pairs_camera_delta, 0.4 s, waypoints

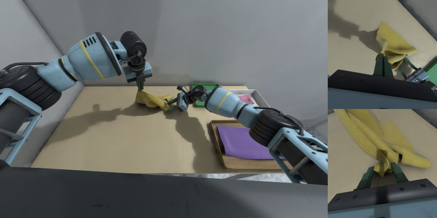R 33 -14 689, -76 32 57, 14 -77 62, 53. L -118 -111 552, -7 49 87, 90 -34 26, 2. Base. Head 3 52. Camera 562, 0 -62 -78

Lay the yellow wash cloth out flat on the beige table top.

R: position x=+1 y=+0 z=+0 rotation rx=+0.1 ry=+0.0 rz=-0.4 grip=-10 | L: position x=+0 y=+0 z=+0 rotation rx=+0.0 ry=+0.0 rz=+0.0 grip=+1 | base forward=+0 left=+1 turn_left=+0.0 | head pan=+0.2 tilt=-0.6
